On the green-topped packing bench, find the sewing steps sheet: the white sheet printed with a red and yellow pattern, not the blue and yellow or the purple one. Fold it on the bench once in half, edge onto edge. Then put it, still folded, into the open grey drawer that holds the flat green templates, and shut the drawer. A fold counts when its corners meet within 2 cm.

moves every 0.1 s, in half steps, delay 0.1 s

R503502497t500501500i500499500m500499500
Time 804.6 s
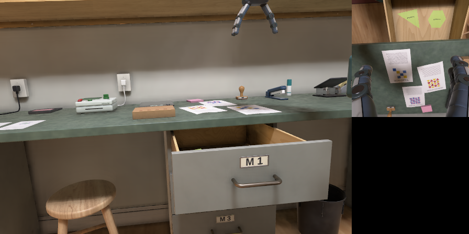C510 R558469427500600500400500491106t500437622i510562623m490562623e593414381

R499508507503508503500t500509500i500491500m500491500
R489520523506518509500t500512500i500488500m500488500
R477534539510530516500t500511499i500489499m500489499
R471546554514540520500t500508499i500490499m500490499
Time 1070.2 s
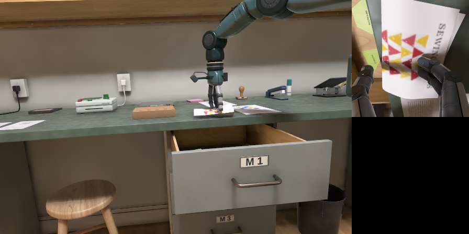C510 R531528449500600501490499599064t500439622i510516623m490517623e568455408

R504492470
R506496469
R504500473
R504500482
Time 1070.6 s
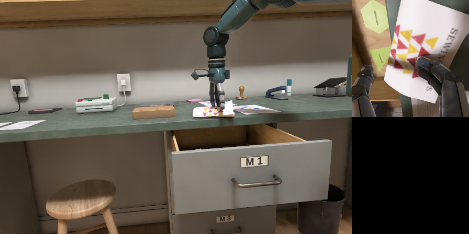C510 R531527443500600500490500600064t500439622i510516623m490517623e568449405

R504500490
hold
hold
hold
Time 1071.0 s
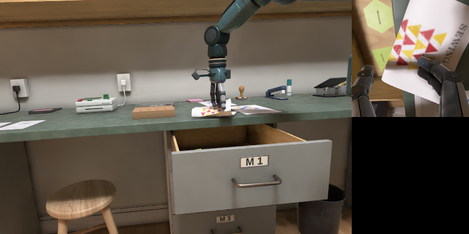C510 R532527442500600500490500600064t500439622i510516623m490517623e569447404

Rt500507501i500508500m500510500
Rt500519503i500517501m500516501
Rt500534504i500517500m500516500
Rt500533501i500515500m500514500
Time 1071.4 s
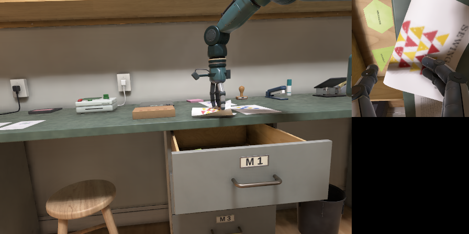C510 R532527442500600500490500600062t500450624i510526624m490527624e569447404

Rt500526497
Rt500515496
hold
hold
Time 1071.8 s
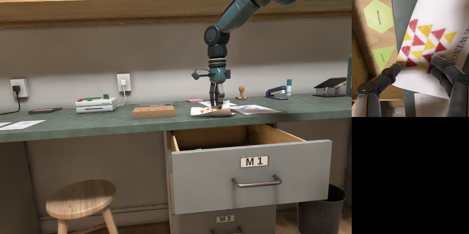C510 R532527442500600500490500600042t500481623i510537623m490537624e569447404

hold
hold
R499500496503508500500
R494500494506516500500
R490500493507522501500
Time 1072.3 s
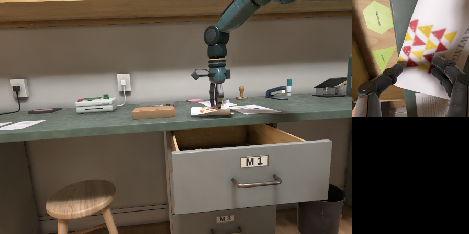C510 R531527442500600501495499600041t500482622i510537623m490537624e568447404

R490502493508526500500
R506500500499492499500
R513500501494480500500
hold
